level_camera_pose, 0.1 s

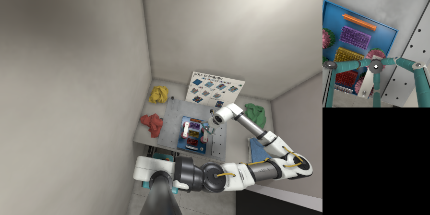R 354 996 257, 0 100 0, 92 0 -39, 24, tips 0 -19 198, 16 9 198, -15 10 198. Base. Camera 1905, -1 91 40, 100 1 0
R588749314500600500592500461024t500500500i500500500m500500500 B500500500

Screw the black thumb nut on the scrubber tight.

R588749315500600500557500418009t500519493i479486491m519483491
